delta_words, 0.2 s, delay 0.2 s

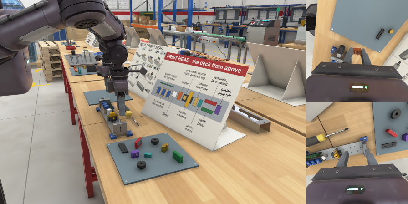R -120 336 853, 0 100 0, 23 0 -97, 52. L -212 352 1175, 0 100 1, 74 -1 68, 25. Base. Camera 1329, 0 34 94, 100 0 0

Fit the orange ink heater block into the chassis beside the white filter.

R right 81 down 1 near 87 ccw 7 close 1 L right 16 up 12 near 112 tipnear 1 cw 10 close 25 B500500500
